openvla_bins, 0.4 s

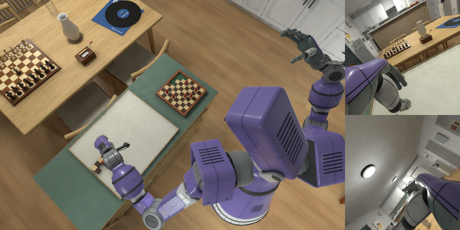R 444 -259 733, -97 10 -23, -13 -99 11, 96, tips 15 -12 123, 21 106 124, 4 106 125, -13 107 122. L -339 146 1036, -7 15 99, 78 62 -4, 29, tips 15 -25 125, 24 -68 125, 6 -69 126, -10 -40 66. Base. Camera 1134, 2 -35 -94

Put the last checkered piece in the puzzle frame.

128 128 128 128 128 128 255 128 128 128 128 128 128 128 128 128 128 128 128 111 160 105 163 96 71 77 128 128 128 128 128 128 128 128 128 128 128 128 128 128 128
